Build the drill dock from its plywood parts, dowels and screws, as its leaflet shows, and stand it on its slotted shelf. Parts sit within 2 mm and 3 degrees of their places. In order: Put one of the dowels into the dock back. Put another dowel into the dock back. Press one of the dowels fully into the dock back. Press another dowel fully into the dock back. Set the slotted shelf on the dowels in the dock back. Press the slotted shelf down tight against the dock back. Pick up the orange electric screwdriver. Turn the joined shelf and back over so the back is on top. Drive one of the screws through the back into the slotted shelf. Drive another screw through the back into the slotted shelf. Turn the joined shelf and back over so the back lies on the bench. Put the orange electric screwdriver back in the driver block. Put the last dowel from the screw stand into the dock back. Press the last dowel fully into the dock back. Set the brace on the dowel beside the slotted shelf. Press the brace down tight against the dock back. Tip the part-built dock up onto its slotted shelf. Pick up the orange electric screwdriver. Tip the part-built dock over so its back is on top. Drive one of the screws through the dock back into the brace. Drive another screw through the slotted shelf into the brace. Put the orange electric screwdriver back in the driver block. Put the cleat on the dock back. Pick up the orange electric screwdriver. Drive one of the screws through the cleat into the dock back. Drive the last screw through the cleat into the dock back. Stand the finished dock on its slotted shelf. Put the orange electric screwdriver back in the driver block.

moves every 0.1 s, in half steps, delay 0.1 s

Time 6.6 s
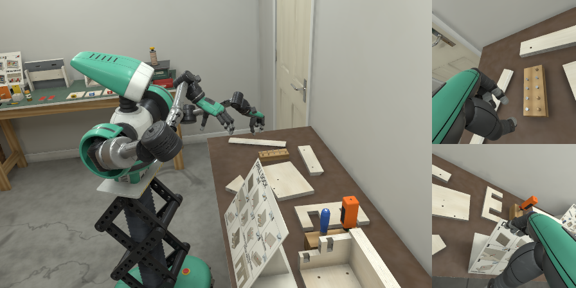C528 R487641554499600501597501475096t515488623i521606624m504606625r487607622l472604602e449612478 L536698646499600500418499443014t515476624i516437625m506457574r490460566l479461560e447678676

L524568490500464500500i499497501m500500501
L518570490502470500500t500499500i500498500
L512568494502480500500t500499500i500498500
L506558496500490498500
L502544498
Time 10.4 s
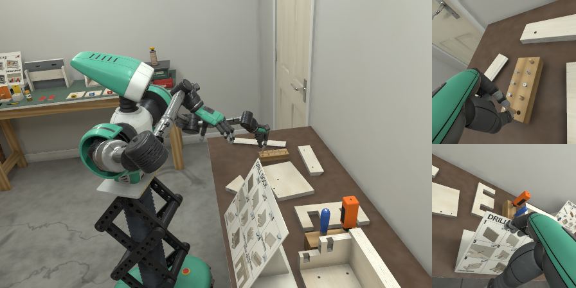C528 R487644540502600500597498474096t515488623i521606624m504606625r487607622l472604602e440613465 L541717642500600501434501425000t515463624i516444625m506456568r490459560l479460554e452687665

R494520394498502494500 L495488436500536500500
R494522396498502494500 L495490434498538500500
R494522396498504496500 L495492432498538500500
R496520394498504496500 L495492434500536500500
R496520394496502494500 L495492434500536500500
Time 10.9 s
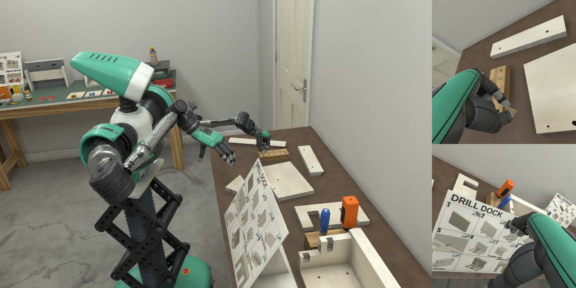C528 R486651508507600498596493472096t515488623i521606624m504606625r487607622l472604602e418624446 L540713623500600501412501453000t515463624i516444625m506456568r490459560l479460554e453686664

R494522394496502494500 L495492434500536500500
R494522396498504496500 L495492434498538500500
R494522396498504496500 L495498436498536500500
R496522394498502494500 L497518452500526500500
R496522396498502494500 L499542468500518500500
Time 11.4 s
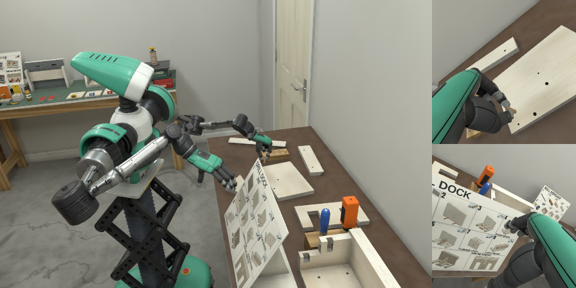C528 R485657480512599496594487470096t515488623i521606624m504606625r487607622l472604602e392634440 L539712606501600501401501485000t515463624i516444625m506456568r490459560l479460554e456687661

R494520404498504496500 L500546486e490506502
R494516416498504496500 L500538496
R497512436498502496500 L500520502
R499510458
R500504480
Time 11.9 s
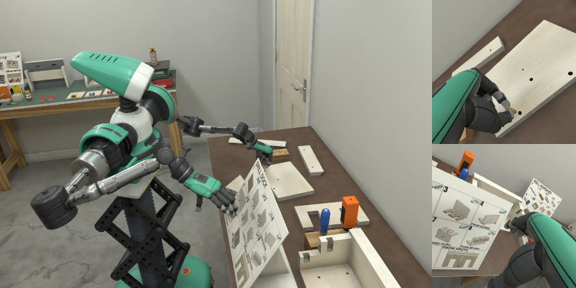C528 R485661457516599495593483468096t515488623i521606624m504606625r487607622l472604602e376637441 L539721603500600501401500490000t515463624i516444625m506456568r490459560l479460554e455689660

R500500494 L500500500
hold
hold
hold
L498506498500502498500
L498512498500502496500
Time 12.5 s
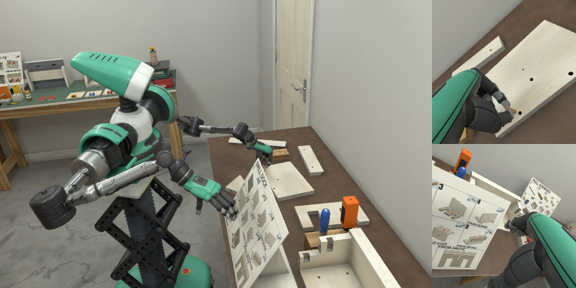C528 R485661456516599494593483468096t515488623i521606624m504606625r487607622l472604602e375638441 L539721603501600501401501490000t515463624i516444625m506456568r490459560l479460554e455689660

L498514498500500496500
L498510498500500496500
L498506498
L500502500
hold
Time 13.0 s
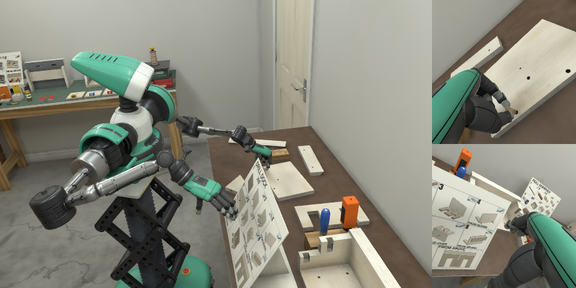C528 R485661456516599494593483468096t515488623i521606624m504606625r487607622l472604602e375638441 L538724602504600501401504491000t515463624i516444625m506456568r490459560l479460554e453690661

L500500500
hold
L500504500498500500500
L500508500
L500508500
L500506500
hold
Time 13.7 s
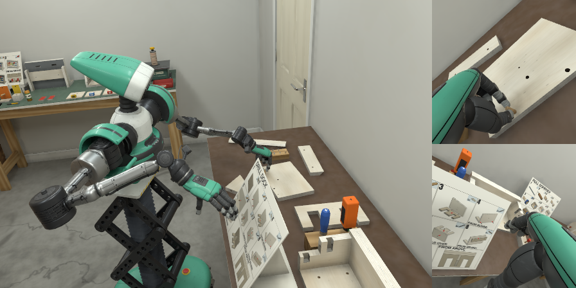C528 R485661456516599494593483468096t515488623i521606624m504606625r487607622l472604602e375638441 L539725602503600500400503491000t515463624i516444625m506456568r490459560l479460554e452690660

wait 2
Lt500497499i500503499
Lt500501500i500501500
Li500499500
Lt500502500i500498500
Lt500502500i500498500
Lt500503500i499497500
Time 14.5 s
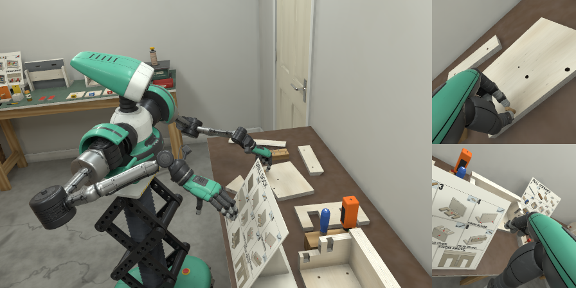C528 R485661456516599494593483468096t515488623i521606624m504606625r487607622l472604602e375638441 L539726602504600500400503491000t515465624i516442625m506456568r490459560l479460554e452690660

Lt500504500i499495500m500500502r500500502l500500502
Lt500504500m500501503r500501504l500501504
Lm500501504r500501504l500501504
Lm500501503
Li500499500m500500502r500500502l500500502
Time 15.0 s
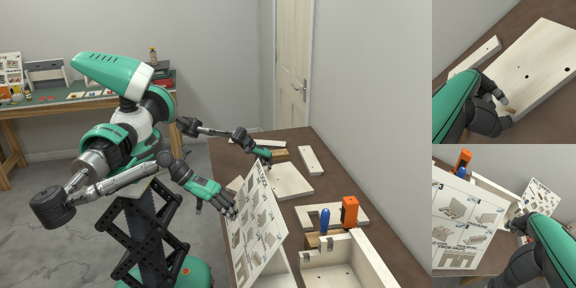C528 R485661456516599494593483468096t515488623i521606624m504606625r487607622l472604602e375638441 L539726602503600500400503491007t514469624i515437625m506457572r491460564l478461558e452690660

Lm500499502
Lr499500502
hold
Lr500500501
L500492500
L500476500
L500458502500498500500
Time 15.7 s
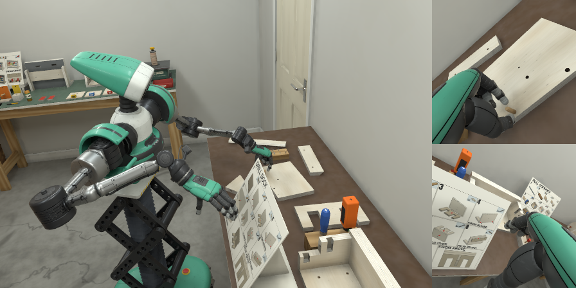C528 R485661456516599494593483468096t515488623i521606624m504606625r487607622l472604602e375638441 L539724602503600500401503491008t514470624i515437625m506456574r490460566l478461560e452690660

L500442506500496500500
L504448522500488500500
L513468546500476502500
L517488562500468502500
R500500500 L517496568500464502500
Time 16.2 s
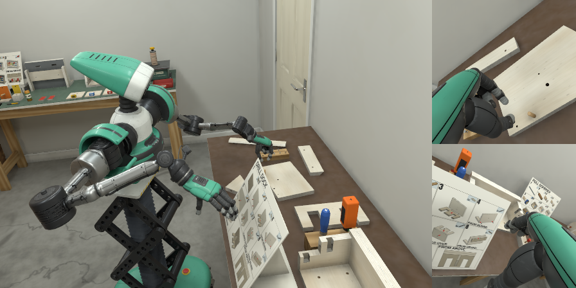C528 R485661456516599494593483468096t515488623i521606624m504606625r487607622l472604602e375638441 L540713609503600500403503478008t514470624i515437625m506456574r490460566l478461560e455688661

L517498568500462502500
L519496570500462502500e504490506
L517496568500464502500
L517496568500464502500
L517498566500464502500
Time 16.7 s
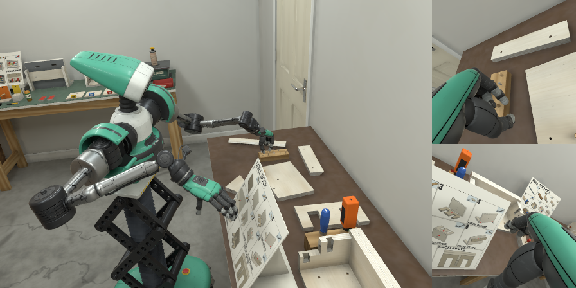C528 R485661456516599494593483468096t515488623i521606624m504606625r487607622l472604602e375637442 L545713628501600500416501446008t514470624i515437625m506456574r490460566l478461560e455686663

L519496568502462500500
L517508558502468500500
L513530544500476500500
L506542526500486500500
L502540512502494500500
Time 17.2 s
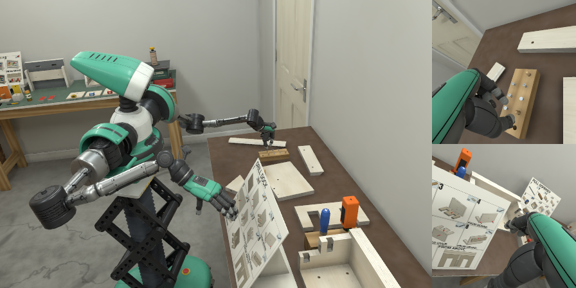C528 R485661456516599494593483468096t515488623i521606624m504606625r487607622l472604602e375637442 L549717643500600500434500424008t514470624i515437625m506456574r490460566l478461560e457686661

L500528502
L498512498500500500500
hold
L500498500
hold
L500506502
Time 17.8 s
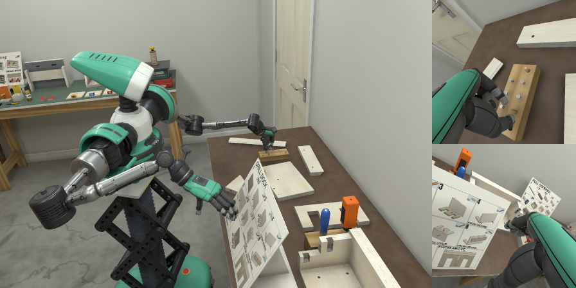C528 R485661456516599494593483468096t515488623i521606624m504606625r487607622l472604602e375637442 L549721644500600501436500424008t514470624i515437625m506456574r490460566l478461560e456687660

L498516502
L498522502
L498522502
L498516502
hold
